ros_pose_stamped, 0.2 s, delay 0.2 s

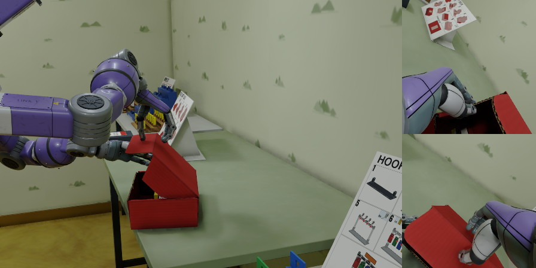R 568 18 1015, -13 0 -99, 99 -8 -13, 44, tips 15 17 124, 21 76 125, 4 76 125, -12 77 122. L 581 130 929, 78 -57 -24, -53 -82 23, 0, tips 16 -38 125, 21 -51 126, 4 -54 125, -12 -46 121. Base. Camera 301 -1289 1305, 29 93 -21, 95 -30 -3
right_pose: {position: {x: 0.5684, y: 0.0177, z: 1.0155}, orientation: {x: -0.734, y: -0.676, z: 0.048, w: 0.045}}
right_gripper: {position: 0.0436}
right_thumb: {thumb_x: 0.0146, thumb_y: 0.0173, thumb_z: 0.1241}
right_index: {index_x: 0.0209, index_y: 0.0760, index_z: 0.1252}
right_middle: {middle_x: 0.0040, middle_y: 0.0759, middle_z: 0.1252}
right_ring: {ring_x: -0.0124, ring_y: 0.0769, ring_z: 0.1215}
left_pose: {position: {x: 0.5809, y: 0.1305, z: 0.9294}, orientation: {x: 0.772, y: -0.155, z: 0.559, w: 0.258}}
left_gripper: {position: 0.0000}
left_thumb: {thumb_x: 0.0156, thumb_y: -0.0378, thumb_z: 0.1252}
left_index: {index_x: 0.0205, index_y: -0.0506, index_z: 0.1256}
left_middle: {middle_x: 0.0041, middle_y: -0.0542, middle_z: 0.1249}
left_ring: {ring_x: -0.0117, ring_y: -0.0457, ring_z: 0.1209}
base: {forward: 0.0000, left: 0.0000, turn_left: 0.000}

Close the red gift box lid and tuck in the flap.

right_pose: {position: {x: 0.5700, y: 0.0169, z: 0.9935}, orientation: {x: -0.735, y: -0.677, z: -0.029, w: -0.034}}
right_gripper: {position: 0.0435}
right_thumb: {thumb_x: 0.0150, thumb_y: 0.0178, thumb_z: 0.1243}
right_index: {index_x: 0.0210, index_y: 0.0759, index_z: 0.1251}
right_middle: {middle_x: 0.0041, middle_y: 0.0764, middle_z: 0.1254}
right_ring: {ring_x: -0.0124, ring_y: 0.0772, ring_z: 0.1214}
left_pose: {position: {x: 0.5811, y: 0.1303, z: 0.9288}, orientation: {x: 0.772, y: -0.157, z: 0.559, w: 0.260}}
left_thumb: {thumb_x: 0.0169, thumb_y: -0.0585, thumb_z: 0.1173}
left_index: {index_x: 0.0199, index_y: -0.0418, index_z: 0.1223}
left_middle: {middle_x: 0.0042, middle_y: -0.0525, middle_z: 0.1243}
base: {forward: 0.0000, left: 0.0001, turn_left: 0.000}
